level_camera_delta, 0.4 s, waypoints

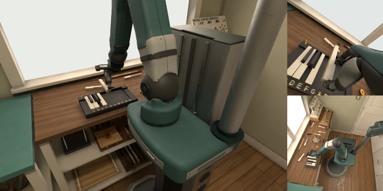R -190 442 786, -12 99 -7, -36 2 93, 31, tips 15 15 125, 15 77 125, 7 45 63. Base. Camera 574, 0 54 84, 100 0 0

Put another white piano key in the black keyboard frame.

R498539498500499500485t501512498i502488498m500500500 B500500500
